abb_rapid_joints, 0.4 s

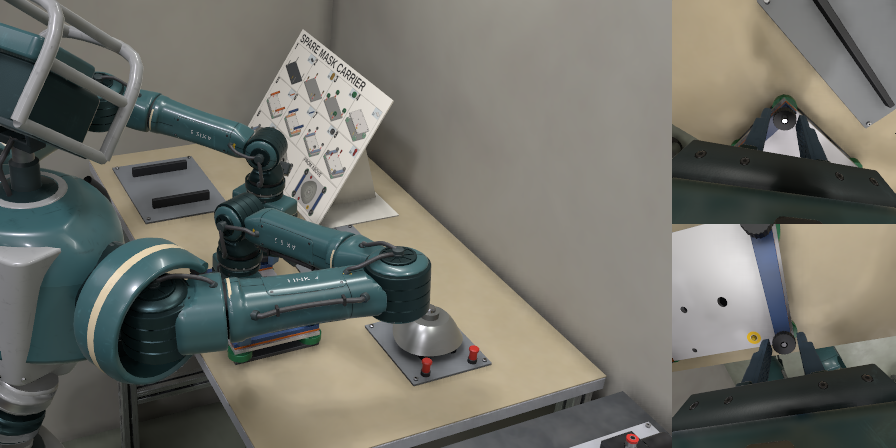R joints 95 39 -97 131 -90 85 113, 312 -109 58, 0 0 -100, -36 -93 0, 36. L joints 97 13 -103 78 -81 81 -108, 505 25 59, 1 0 -100, 13 -99 0, 36. Torso joints 352. Base. Camera -585 -1004 1002, 68 54 -50, 65 -76 6
T_ROB_R: MoveAbsJ [94.6,38.7,-97.1,131.1,-90.0,84.7,113.2], vmax, fine, tool0;
T_ROB_R: g_MoveTo 35.7;
T_ROB_L: MoveAbsJ [97.3,13.3,-102.6,78.5,-81.2,80.8,-108.5], vmax, fine, tool0;
T_ROB_L: g_MoveTo 35.9;
Set_torso [351.9];
Set_base [0.0,0.0,0.0];

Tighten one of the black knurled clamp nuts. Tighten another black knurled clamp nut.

T_ROB_R: MoveAbsJ [94.7,38.8,-97.6,131.4,-90.4,84.8,58.0], vmax, fine, tool0;
T_ROB_L: MoveAbsJ [99.3,12.3,-105.8,77.9,-78.6,79.1,-54.7], vmax, fine, tool0;
Set_base [0.1,0.0,0.0];
